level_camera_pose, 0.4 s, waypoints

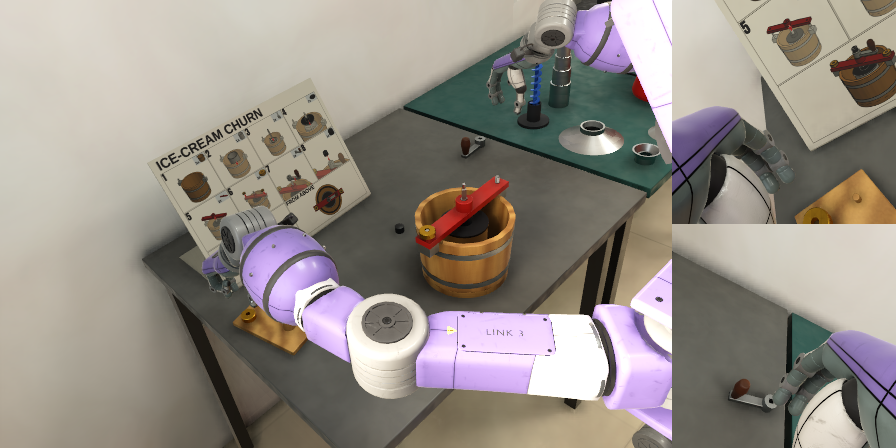R 288 596 1130, 0 100 0, -42 0 91, 47, tips 15 16 124, 24 77 125, 7 78 125, -10 40 66. L -274 699 732, 1 100 -1, 78 -1 -62, 44, tips 15 -17 124, 24 -76 125, 6 -76 125, -10 -40 66. Base. Camera 1557, -9 61 79, 99 14 0
R572649533500600500458500591047t500500500i500500500m500500500r500500500 L432675433501600499578499438044t500500500i500500500m500500500r500500500 B500500500

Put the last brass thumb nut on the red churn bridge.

L432688434500600500579500439044i500499500
